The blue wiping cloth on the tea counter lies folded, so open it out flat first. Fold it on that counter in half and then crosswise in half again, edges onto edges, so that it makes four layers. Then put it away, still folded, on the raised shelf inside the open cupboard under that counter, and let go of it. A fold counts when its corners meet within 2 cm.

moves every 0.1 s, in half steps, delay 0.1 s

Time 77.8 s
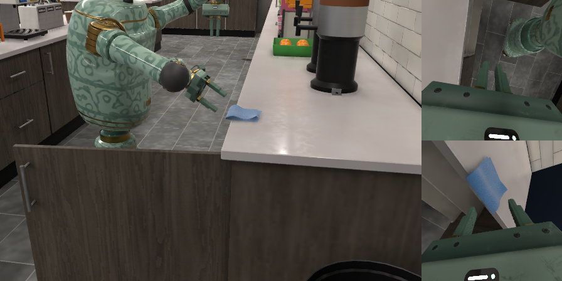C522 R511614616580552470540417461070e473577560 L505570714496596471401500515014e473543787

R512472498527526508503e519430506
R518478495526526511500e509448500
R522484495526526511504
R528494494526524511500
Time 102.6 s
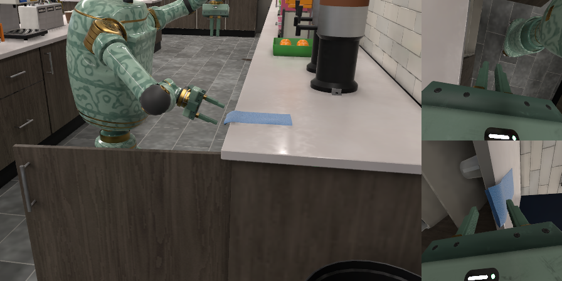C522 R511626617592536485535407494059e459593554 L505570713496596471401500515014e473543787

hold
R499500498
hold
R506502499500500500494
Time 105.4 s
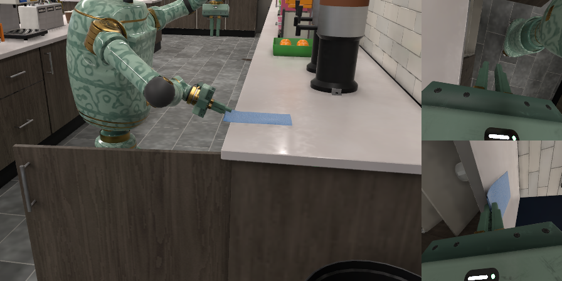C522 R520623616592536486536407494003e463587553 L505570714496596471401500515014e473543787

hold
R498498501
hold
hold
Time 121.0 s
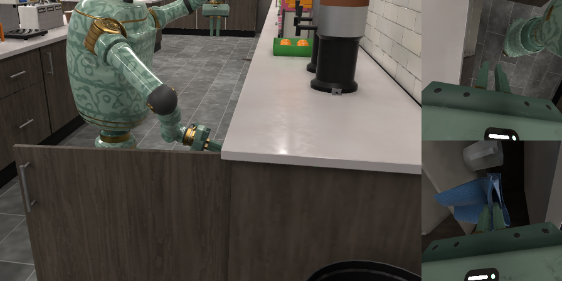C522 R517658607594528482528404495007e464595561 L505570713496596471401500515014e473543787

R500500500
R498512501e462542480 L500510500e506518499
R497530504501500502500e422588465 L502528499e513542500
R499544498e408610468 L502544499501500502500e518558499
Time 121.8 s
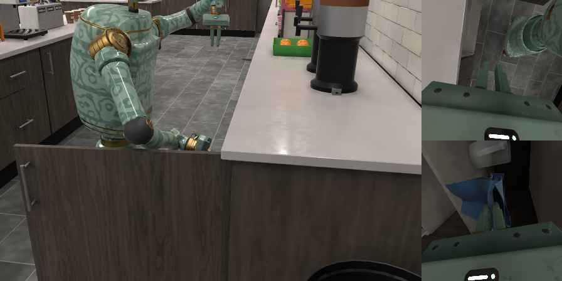C522 R518668608594530482529405494007e444619555 L506580715496595470401500514014e476556787

hold
hold
hold
R499500498
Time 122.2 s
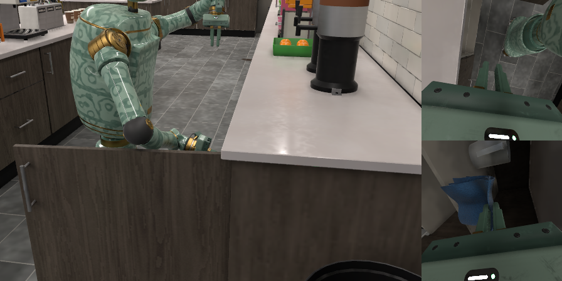C522 R518668607594529481528404494007e444619555 L506580714495596471401499515014e476556787

R499496498
R497490499
R497486499 L498498496
R499482498 L498498496
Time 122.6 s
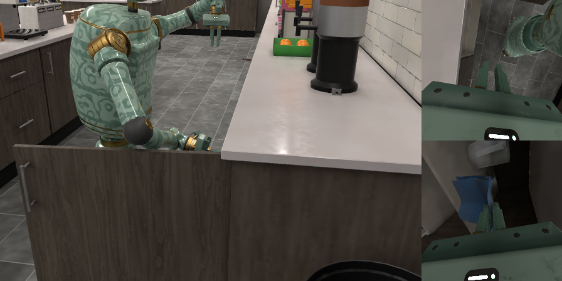C522 R518667606594529481529404494007e444619555 L506580714495596471401499515014e476556787

hold
hold
hold
hold
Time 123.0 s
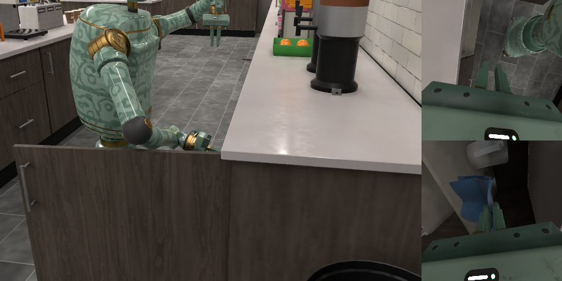C522 R518665606594529481528404494007e444618554 L506580713495596471401499515014e476556787

hold
hold
hold
hold
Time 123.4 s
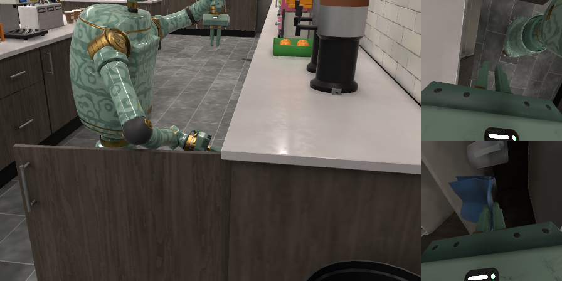C522 R518665606594529481528404494007e444618554 L506580713495596471401499515014e476556787

hold
hold
hold
hold
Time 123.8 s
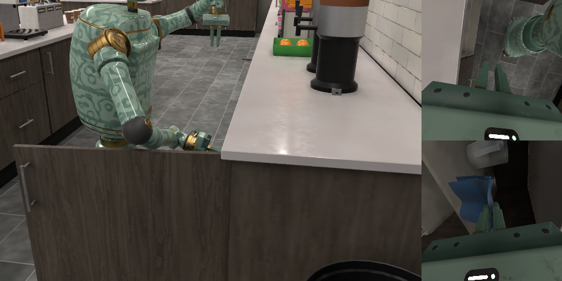C522 R518665606594529481528404494007e444618554 L506580713495596471401499514014e476556787

hold
hold
hold
hold
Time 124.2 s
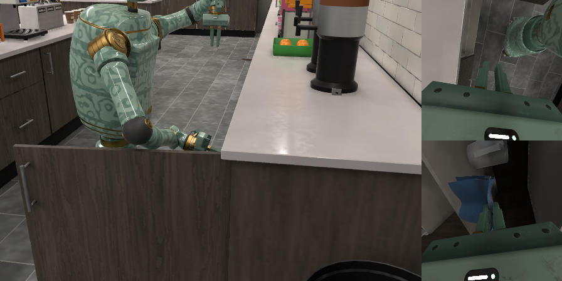C522 R518665606594529481528404494007e444618554 L506580713495596471401499514014e476556787

hold
hold
hold
hold
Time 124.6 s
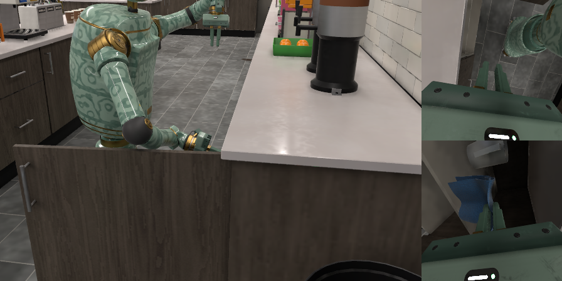C522 R518665606594529481528404494007e444618554 L506580713495596471401499514014e476556787

hold
hold
Re513492500
Re537478500
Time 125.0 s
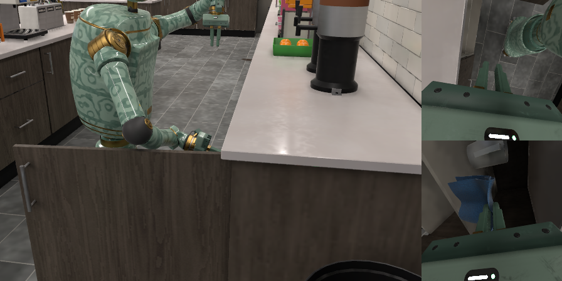C522 R518665606594529481528404494007e445617554 L506580713495596471401499515014e476556787

Re552468503
Re558464507
Re560462513
Re558462518
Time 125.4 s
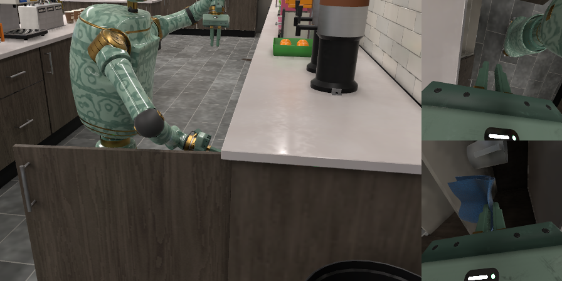C522 R518665606594529482528404494007e454612555 L506580713495596471401499515014e476556787

Re558462523
Re557462528
Re550466529
hold
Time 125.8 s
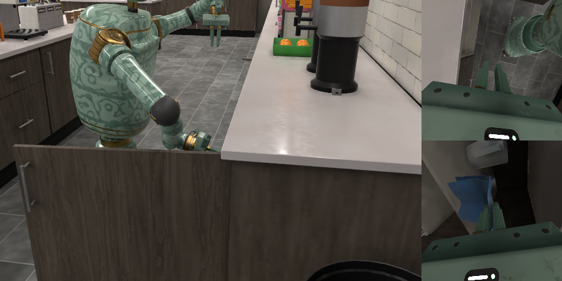C522 R518665606594529482528404494007e466604559 L506580713495596471401499515014e476556787

hold
hold
hold
hold
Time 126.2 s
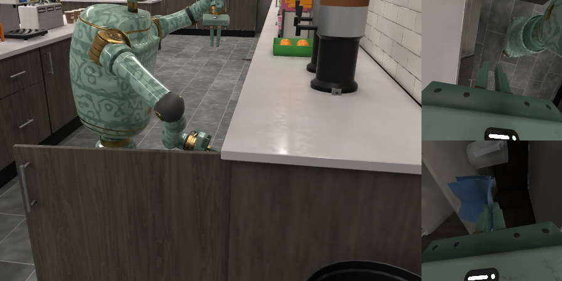C522 R518665606594529481528404494007e469602561 L506580713495596471401499515014e476556787

hold
hold
hold
R527514483e502494499
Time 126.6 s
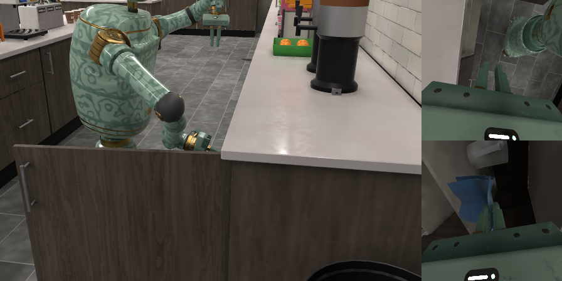C522 R518665606594529481528404494007e469602561 L506580713495596471401499515014e476556787

R555528468500498500500e500494496
R567534461500496500500e496500493
R566534462500496500500e493506495
R568530465501496502500e496508500
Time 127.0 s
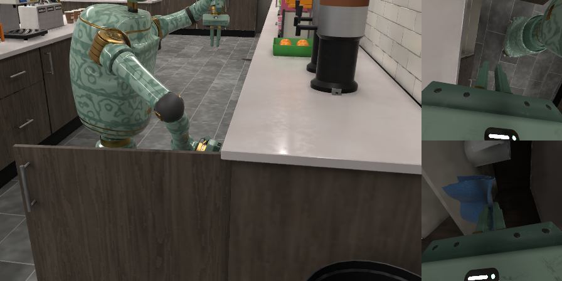C522 R529671600594528482528404495007e469601561 L506580713495596471401499515014e476556787

R572528470501496502500e497510506
R575526475500498504500e504510516
R576524481500498504500e511510524
R578522485501498506500e515512531
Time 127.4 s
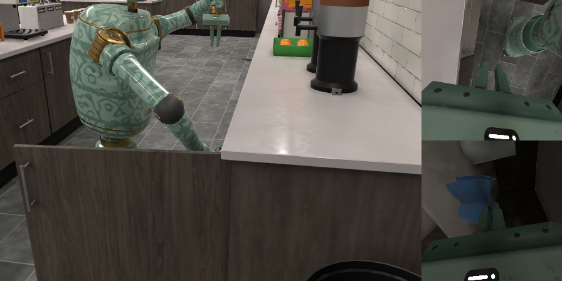C522 R545677594594530484529405495007e469604563 L506580713495596471401499515014e476556787

R580522488501500506500e521510543
R582520487501500506500e525508555
R582518487501500506500e520514562
R576516488501500506500e511522567
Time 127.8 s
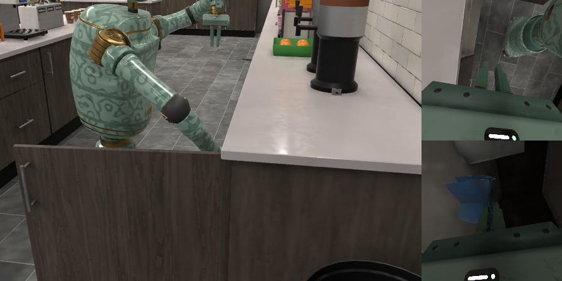C522 R565682590593534485533406495007e474607575 L506580713495596471401499515014e476556787

R567516489e507530583
R548512492502500504500e503528576
Re500514541
R504500500
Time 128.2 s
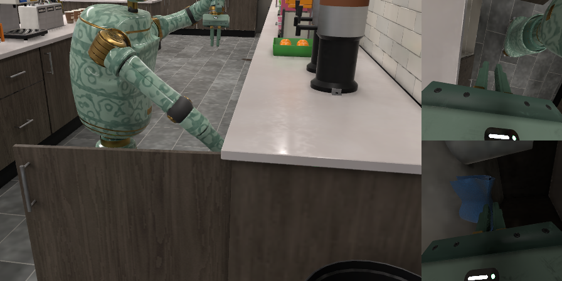C522 R575685588592536485536407494007e475612588 L506580713495596471401499515014e476556787

hold
hold
hold
hold
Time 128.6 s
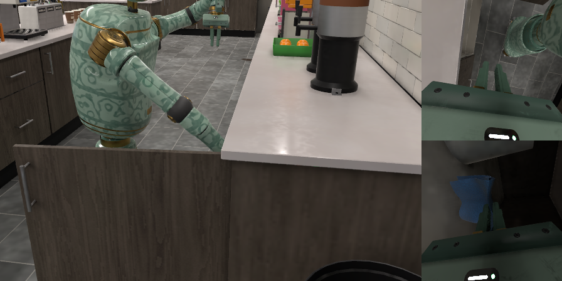C522 R575685588592536485536407494007e475612589 L506580713495596471401499515014e476556787

R498498501
hold
hold
hold
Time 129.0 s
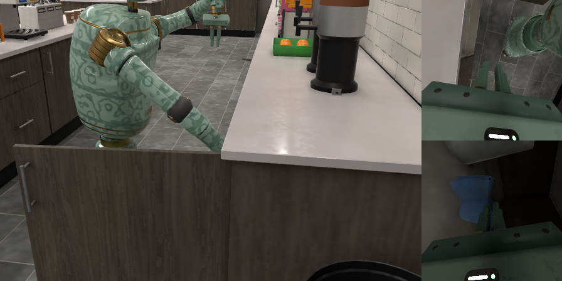C522 R575685589592536485536407494007e475612589 L506580713495596471401499515014e476556787

hold
hold
hold
hold
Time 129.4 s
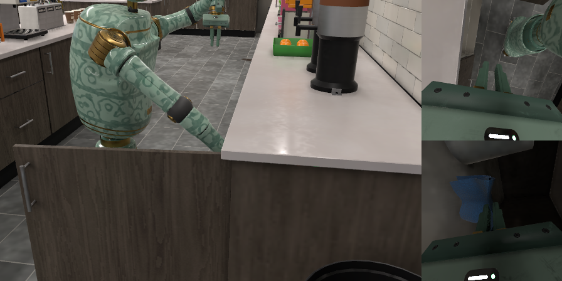C522 R575685589592536485536407494007e475612589 L506580713495596471401499515014e476556787

hold
hold
hold
R486514503
